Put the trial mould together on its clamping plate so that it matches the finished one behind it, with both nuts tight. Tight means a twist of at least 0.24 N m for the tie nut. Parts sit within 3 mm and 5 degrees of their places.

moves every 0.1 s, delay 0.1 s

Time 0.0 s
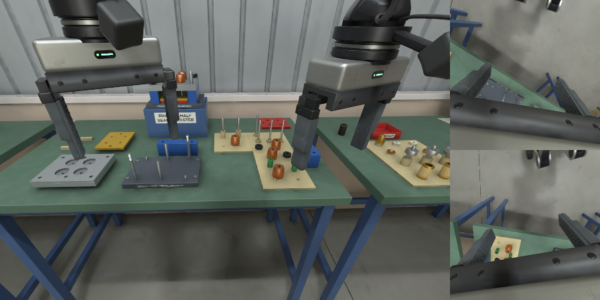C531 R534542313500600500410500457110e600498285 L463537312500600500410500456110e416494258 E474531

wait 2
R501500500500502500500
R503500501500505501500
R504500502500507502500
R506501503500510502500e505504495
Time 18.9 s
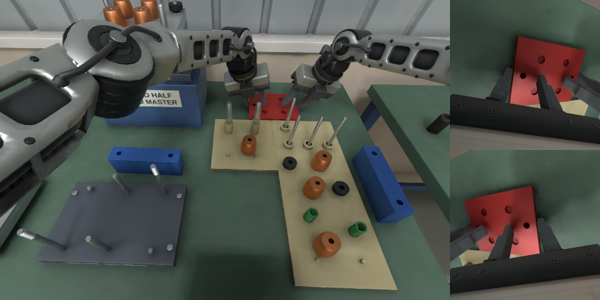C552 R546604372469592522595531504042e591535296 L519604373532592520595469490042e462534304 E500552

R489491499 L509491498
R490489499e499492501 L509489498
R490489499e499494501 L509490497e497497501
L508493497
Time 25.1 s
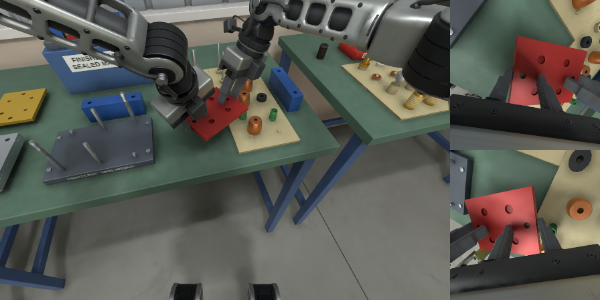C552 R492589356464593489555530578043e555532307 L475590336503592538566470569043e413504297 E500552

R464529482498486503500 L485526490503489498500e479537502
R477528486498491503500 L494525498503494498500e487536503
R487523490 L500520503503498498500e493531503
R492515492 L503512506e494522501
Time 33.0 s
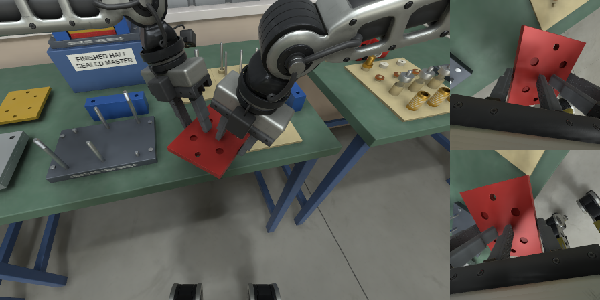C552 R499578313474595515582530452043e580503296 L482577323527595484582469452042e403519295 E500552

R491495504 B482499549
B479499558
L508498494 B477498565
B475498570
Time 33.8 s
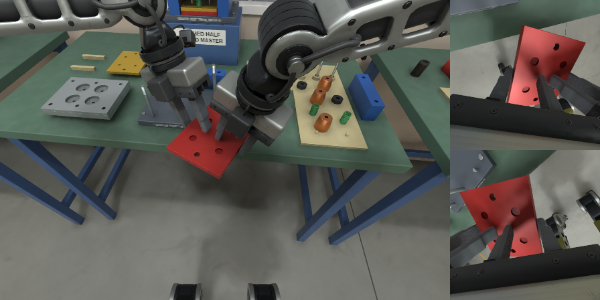C552 R499578313474595515582530452042e578503297 L482577323527595484582469452042e402519293 E500552

B474498572
B476499567
R493495504502499504500 B478499561
L509498495 B481499553
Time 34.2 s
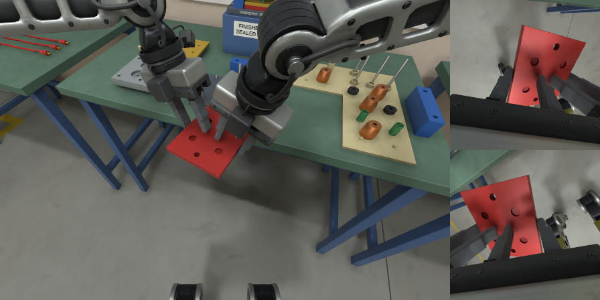C552 R499578313474595515582530452042e579503297 L482577323527595484582469452042e403520294 E500552

B484499544
L510498495 B488500533
R493496505 B492500522
B497500511
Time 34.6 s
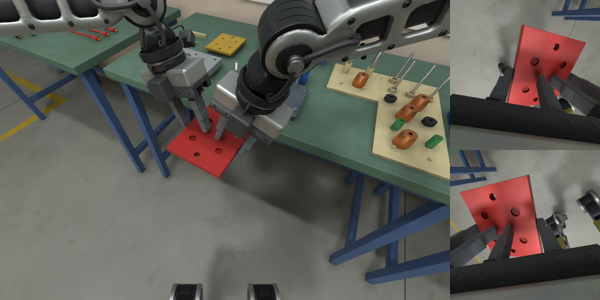C552 R499578313474595515582530452042e580503297 L482577323527595484582469452042e404519296 E500552

L510499496 B506500507
B520500511
R492496506 B535500520
L508500497 B544501526
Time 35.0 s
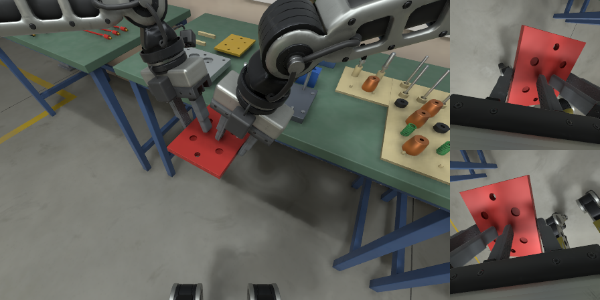C551 R499578313474595515582530452042e580503300 L482577323527595484582469452042e404520299 E500552

B544501527
B535501521
B519501512
hold
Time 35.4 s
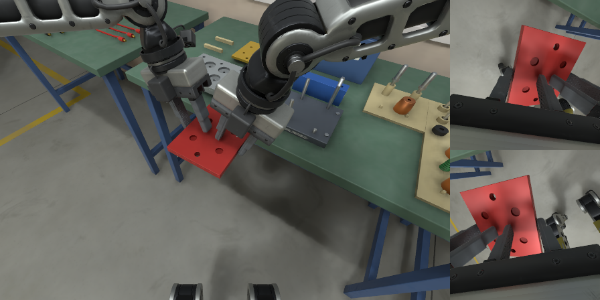C552 R499579313474596515582530452042e581503296 L482578323527595483582468452042e404519297 E500552

B499500500
hold
B501500501
B503500502
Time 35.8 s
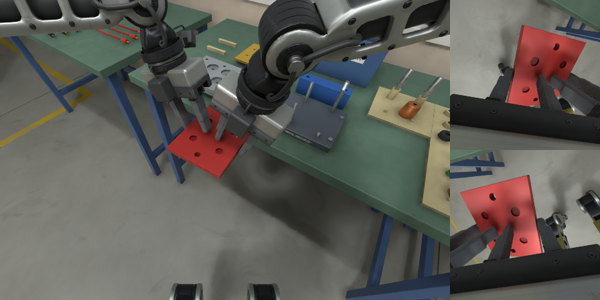C552 R499578313474595515582530452042e581503296 L482577323527595484582469452042e404520297 E500552

B504500502
B504500502
B505500502
B505500503
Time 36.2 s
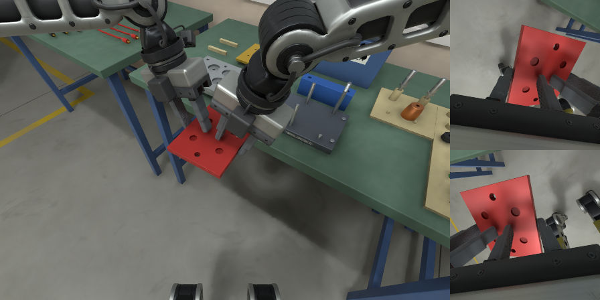C552 R499578313474595515582530452042e581503297 L482577323527595484582469452042e404520297 E500552

B506500504
B506500504
L509498495 B506500504
B507500504
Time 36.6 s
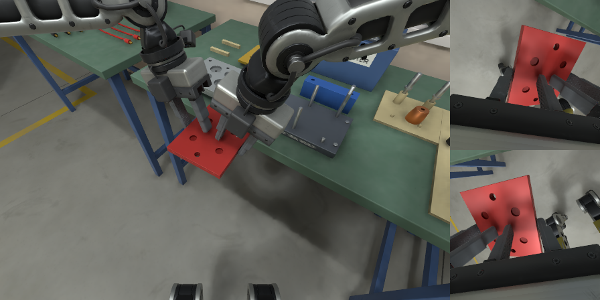C552 R499578313474595515582530452042e581503297 L482577323527595484582469452042e404520297 E500552

B508500504
B508500505
B508500505
B509500505
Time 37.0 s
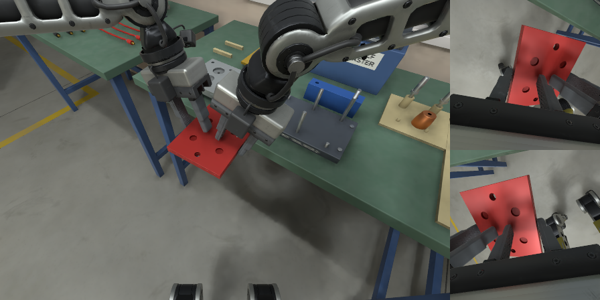C552 R499578313474595515582530452042e581503297 L482577323527595484582469452042e404519297 E500552

B509500505
B509500506
B510500506
B510500506
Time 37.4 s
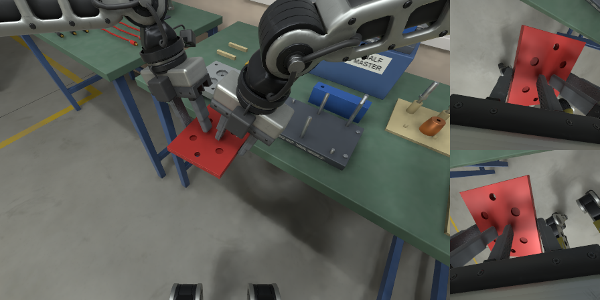C552 R499578313474595515582530452042e581503297 L482577323527595484582469452042e404519298 E500552

B510500506
B510500506
B511500506
B511500507
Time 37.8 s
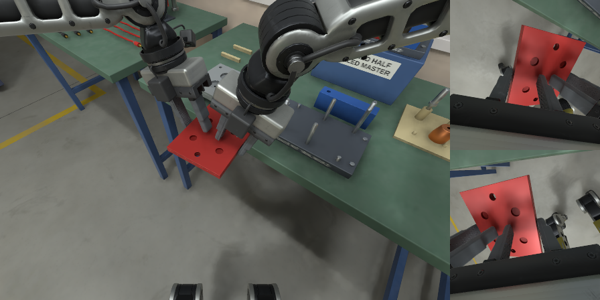C552 R499578313474595515582530452042e581503297 L482577323527595484582469452042e404519298 E500552

B511500507
B511500507
B511500506
B511500506
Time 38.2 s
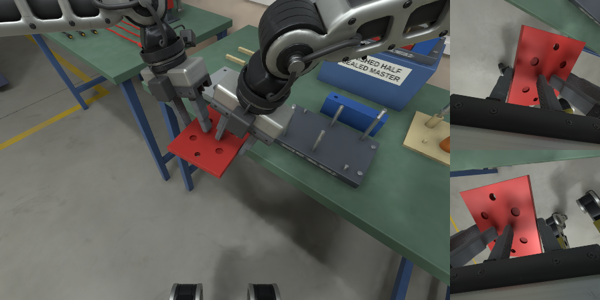C552 R499578313474595515582530452042e581503297 L482577323527595484582469452042e404519298 E500552

B511500506
B511500507
B510500507
B510500506
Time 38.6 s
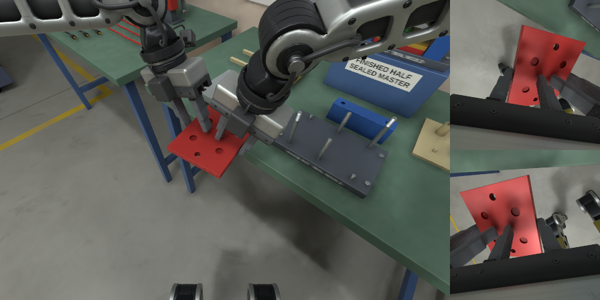C552 R499578313474595515582530452042e581503297 L482577323527595484582469452042e404519297 E500552

B510500506
B510500506
B510500506
B510500505
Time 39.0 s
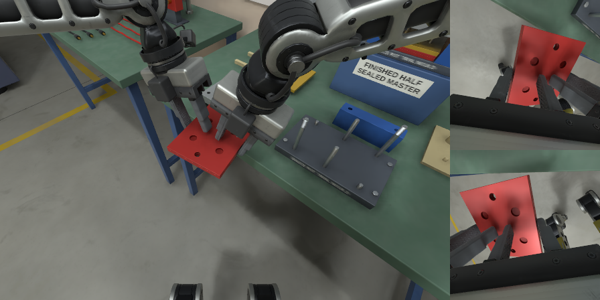C552 R499578313474595515582530452042e581503297 L482577323527595484582469452042e404519297 E500552

B509500505
B508500505
B508500505
B508500505
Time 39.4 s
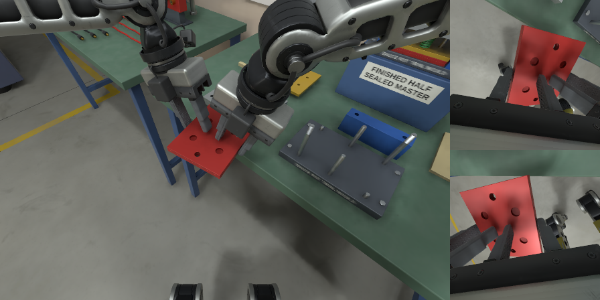C552 R499578313474595515582530452042e581503297 L482577323527595484582469452042e404519297 E500552

B508500505
B507500504
B506500504
B506500504
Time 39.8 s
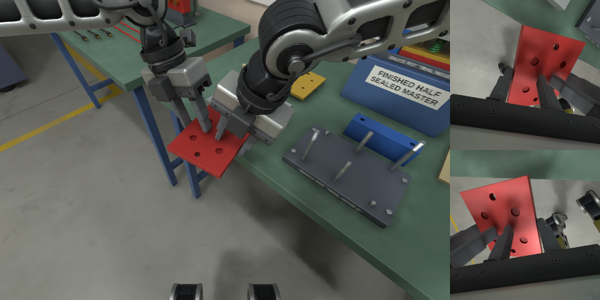C552 R499578313474595515582530452042e581503297 L482577323527595484582469452042e404519297 E500552

B505500503
B505500502
B504500502
B504500503
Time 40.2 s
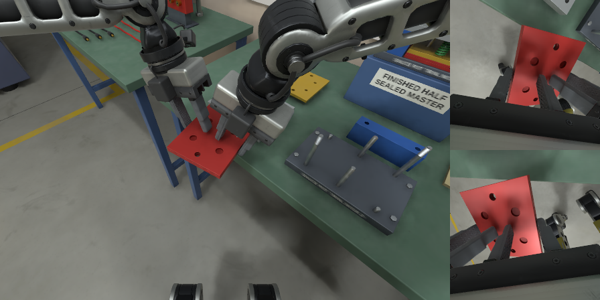C552 R499578313474595515582530452042e581503297 L482577323527595484582469452042e404519297 E500552

B503500502
B502500501
B502500501
hold
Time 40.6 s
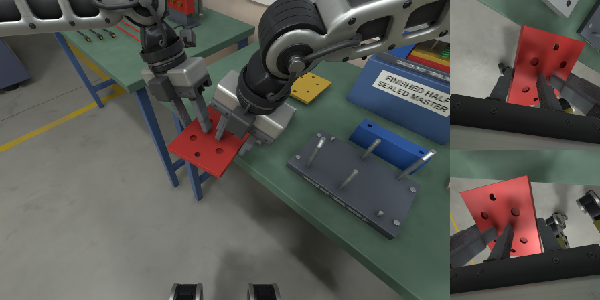C552 R499578313474595515582530452042e581503296 L482577323527595484582469452042e404519297 E500552

hold
B507501505
B522501513
B536501521
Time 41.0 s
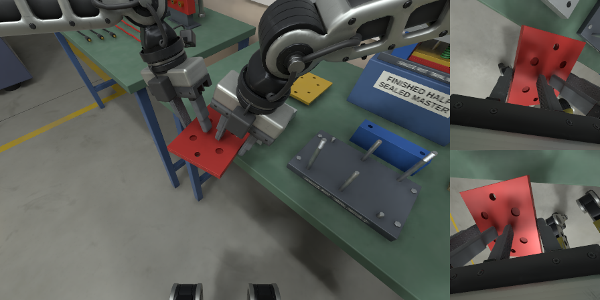C551 R499578313474595515582530452043e580503300 L482577323527595484582469452042e404520299 E500552

B542500525
B538500522
B524500514
B508501503
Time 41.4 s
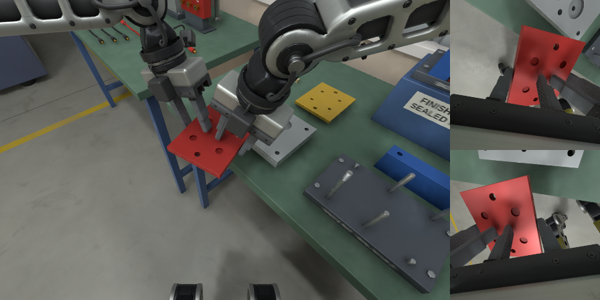C552 R499579313474596515582530452042e581503297 L482577323527595483582469452042e404519297 E500552

B500500492
B502500481
B506500470
R493496506 B510500461
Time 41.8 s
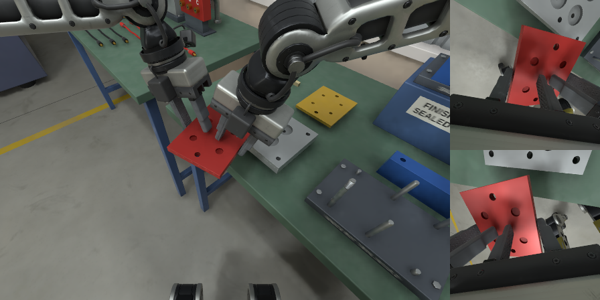C551 R499578313474595515582530452042e582503296 L482577323527595484582469452042e406520299 E500552

L510499495 B512499453
B514499445
B516499437
R493495504 B517499431
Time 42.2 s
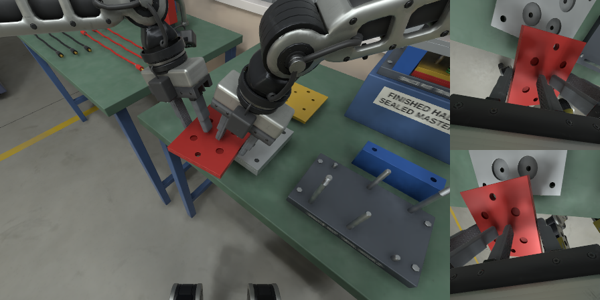C552 R499578313474595515582530452042e583503295 L482577323527595484582469452042e407520301 E500552

B518499427
R493496504503500504500 B519499424
L509498495 B519499422
B519499421
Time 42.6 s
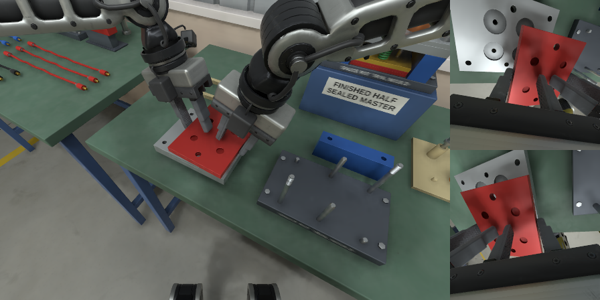C552 R499578313474595515582530452042e584503294 L483577323527595484582469452042e407520301 E500552

B519498421
B519498423
B518499427
B517499432
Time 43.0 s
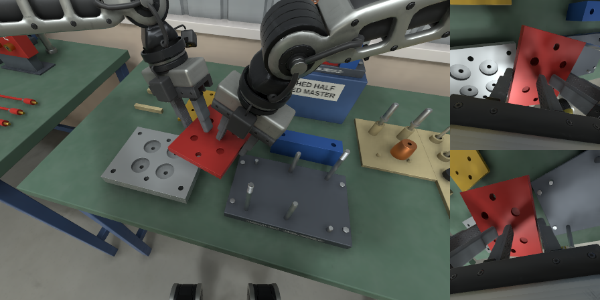C552 R499578313474595515582530451042e583503295 L483577323527595484582469452042e407519301 E500552

B515499438
B513499445
B511500453
B510500462
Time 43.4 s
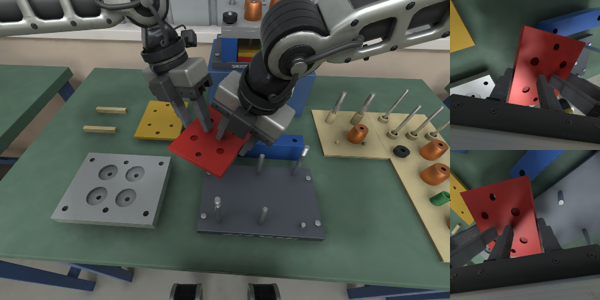C552 R499579313474595515582530451042e582503295 L483577323527595484582469452042e406519299 E500552

R491495504 B507500471
B505500481
L508498494 B502500492
L507498494
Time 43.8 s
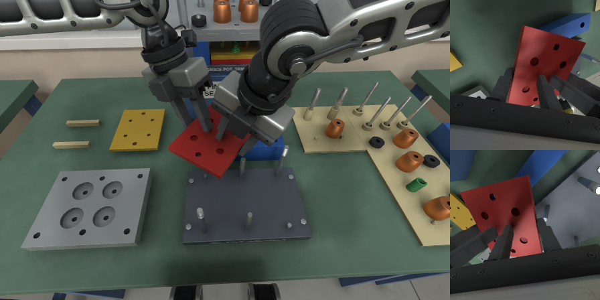C552 R499578313474595515582530451042e581503296 L482577323527595484582469452042e405519297 E500552

R491495504
hold
R492495505502499504500
hold
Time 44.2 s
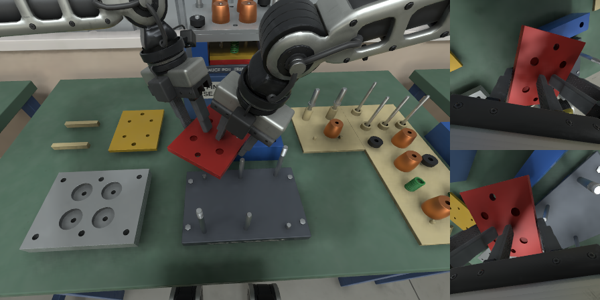C552 R499578313474595515582530452042e581503296 L482577323527595484582469452042e404519297 E500552

hold
R495489501503496504500 L511493490499497496500
R499484496503492504500 L515487483499493496500
R505482489502487504500 L519485474499488496500
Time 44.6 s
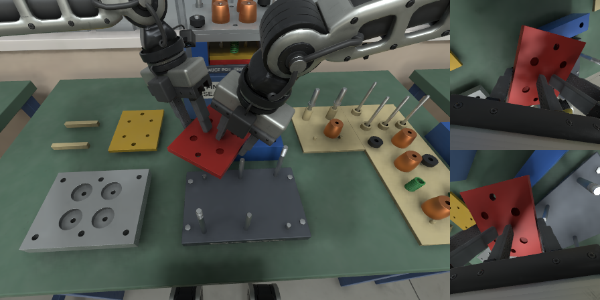C552 R500577312474595514584530455043e583502295 L483576321527595485584469455042e404518296 E500552

R508484485502482505500 L522486468498484496500
R510486483502480505500 L524488465498482496500
R510488482501480504500 L525490465499481496500
R509491481501480504500 L526493465499481496500
